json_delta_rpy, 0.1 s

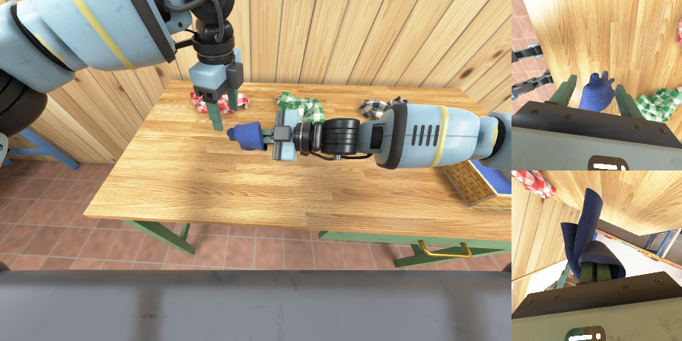R 523 17 945, 29 92 -27, -81 8 -59, 4. L 540 71 999, 0 0 -100, 93 -36 0, 70. Base. Head 0 55. Camera 202 0 1253, 57 0 -82, 0 -100 0

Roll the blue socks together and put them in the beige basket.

{"right": {"grip": 0.02}, "left": {"position": {"x": 1.2, "y": -3.0, "z": -1.6}, "rotation": {"roll": -0.8, "pitch": 2.7, "yaw": 0.0}, "grip": 0.67}}
